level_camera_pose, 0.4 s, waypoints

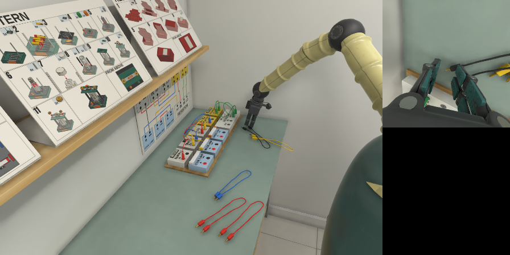R 295 783 1376, -14 95 30, -36 23 -91, 36. Base. Camera 1647, -3 51 86, 100 6 0
R574696594486595530464523409036 B500500500

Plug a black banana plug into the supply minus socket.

R571696585493598516426506433036
